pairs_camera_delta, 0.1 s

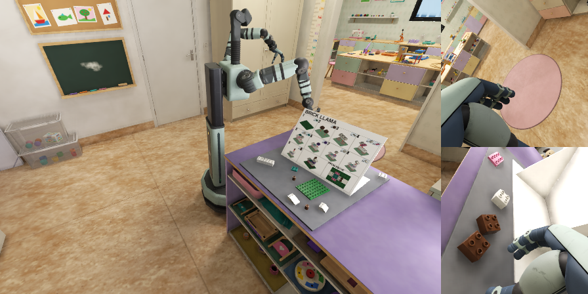R 583 -87 1348, 3 84 55, 4 54 -84, 49, tips 13 9 105, 19 70 105, 5 70 105, -9 34 55. L 485 -717 1751, 3 84 55, -96 17 -22, 81, tips 13 10 103, 18 -89 104, 3 -89 105, -11 -90 102. Base. Camera 752, -3 -84 -55

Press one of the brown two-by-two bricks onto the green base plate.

R: position x=+1 y=+1 z=+0 rotation rx=+0.0 ry=+1.2 rz=+0.9 grip=+1 thumb thumb_x=+0 thumb_y=+0 thumb_z=+0 index index_x=+0 index_y=+0 index_z=+0 middle middle_x=+0 middle_y=-1 middle_z=+0 ring ring_x=+0 ring_y=+0 ring_z=+0 | L: position x=+0 y=+0 z=+0 rotation rx=+0.0 ry=+0.1 rz=-0.1 | base forward=+0 left=+0 turn_left=+0.0
